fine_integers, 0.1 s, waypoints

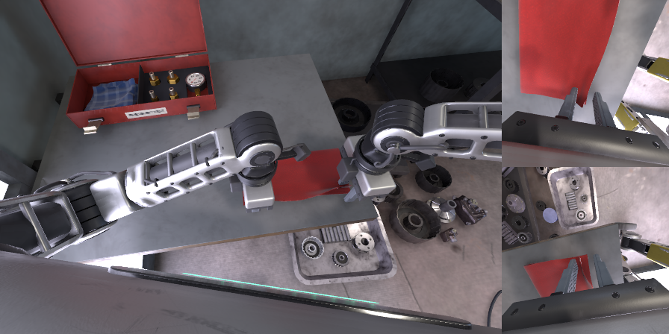R 355 -167 15, 1 0 -100, -96 -27 0, 31. L 305 30 16, 0 0 -100, -96 -27 0, 30. Base. Head 8 60. Camera 106 9 496, 50 7 -87, 14 -99 0
35526,-16709,1544,-25031,18978,-107,3051,30464,2960,1649,-25079,18918,38,2955,0,0,0,1384,10473

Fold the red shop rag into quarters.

33545,-16985,1544,-24971,18917,-119,3049,28483,2684,1649,-24981,18854,-88,2955,0,3,2,1287,10456
